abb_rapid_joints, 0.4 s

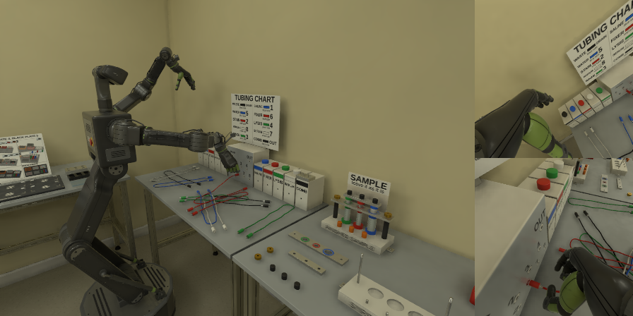R joints 81 41 -93 85 57 -79 153, 612 -257 944, 44 34 -83, -1 -93 -38, 17, tips 17 25 106, 17 69 108, 6 44 74, -10 40 66, -21 39 60. L joints 118 16 -57 66 68 -114 43, 518 105 1407, 0 0 -100, -100 0 0, 96, tips 15 12 123, 21 -106 124, 4 -106 125, -13 -107 122, -28 -104 102. Torso joints 472. Base. Camera -270 -1408 1445, 59 75 -28, 78 -62 -1
T_ROB_R: MoveAbsJ [81.1,40.9,-92.8,85.0,56.5,-79.3,153.2], vmax, fine, tool0;
T_ROB_R: g_MoveTo 16.8;
T_ROB_R: Set_thumb [17.0,24.5,106.3];
T_ROB_R: Set_index [17.3,68.9,107.6];
T_ROB_R: Set_middle [6.4,43.7,74.2];
T_ROB_R: Set_ring [-9.9,39.9,65.9];
T_ROB_R: Set_little [-21.2,38.9,59.6];
T_ROB_L: MoveAbsJ [118.5,16.0,-56.8,65.8,68.2,-113.9,42.7], vmax, fine, tool0;
T_ROB_L: g_MoveTo 96.0;
T_ROB_L: Set_thumb [15.0,12.0,123.1];
T_ROB_L: Set_index [21.1,-105.6,124.2];
T_ROB_L: Set_middle [4.0,-106.2,125.3];
T_ROB_L: Set_ring [-12.6,-106.9,121.5];
T_ROB_L: Set_little [-28.2,-104.4,102.2];
Set_torso [472.2];
Set_base [0.0,0.0,0.0];

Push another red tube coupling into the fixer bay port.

T_ROB_R: MoveAbsJ [82.7,45.2,-100.3,91.5,47.7,-87.2,156.5], vmax, fine, tool0;
T_ROB_R: g_MoveTo 17.1;
T_ROB_R: Set_thumb [17.2,24.5,106.5];
T_ROB_R: Set_middle [6.5,43.9,73.6];
T_ROB_R: Set_ring [-9.9,39.9,65.8];
T_ROB_R: Set_little [-21.0,38.8,59.7];
T_ROB_L: MoveAbsJ [118.5,15.9,-56.8,65.6,68.2,-113.8,42.6], vmax, fine, tool0;
Set_base [-0.1,0.0,0.0];
